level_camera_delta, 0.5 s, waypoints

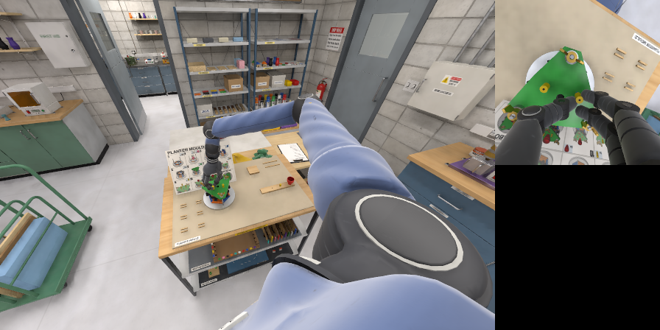R -210 741 675, -12 99 -8, -78 -14 -61, 0, tips 0 -12 176, 15 15 178, -15 7 176. Base. Camera 1753, 0 65 76, 100 0 0

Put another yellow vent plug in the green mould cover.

R500512500500500500499t500505498i500493497m500501500 B500500500
